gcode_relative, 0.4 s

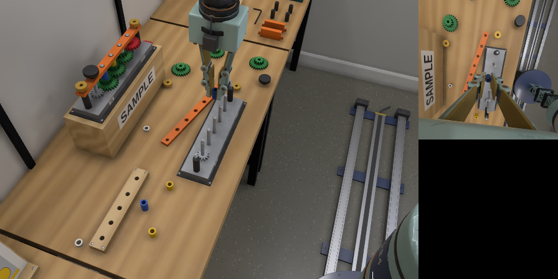R 635 -280 133, 1 2 -100, -100 0 -1, 17. Camera 379 448 878, 22 -58 -78, -94 -35 0

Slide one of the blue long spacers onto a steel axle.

G91 G1 X-15.2 Y-27.3 Z-10.1 A0.0 B0.0 C0.0 S0.1
